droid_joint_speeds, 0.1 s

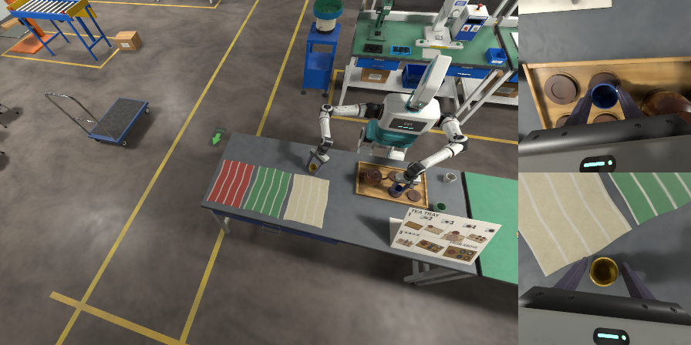R joints 99 78 -94 89 -105 81 -131, 506 -558 828, 29 -23 -93, -60 -80 0, 80. L joints 112 -1 -115 55 -58 84 -125, 550 5 856, 0 0 -100, 10 -99 0, 56. Torso joints 206. Base. Camera 1430 -566 2284, -48 -21 -85, -28 96 -8

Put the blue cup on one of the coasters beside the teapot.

[0.00, 0.00, 0.00, 0.00, 0.00, 0.00, 0.00, 0.68, 0.00, 0.00, 0.00, 0.00, 0.00, 0.00, 0.00, 0.41, 0.000, 0.000, 0.000, 0.00]
